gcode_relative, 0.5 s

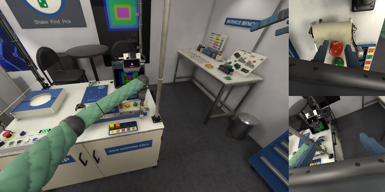R 507 -540 1544, 87 5 -49, -2 -99 -14, 110. L 829 -143 990, 1 2 -100, -95 31 0, 42. Base. Camera 147 -24 1603, 77 -15 -62, -19 -98 0

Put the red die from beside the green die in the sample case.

T2 G91 G1 X0.1 Y0.2 Z0.0 A0.1 B0.1 C0.0 S2.4
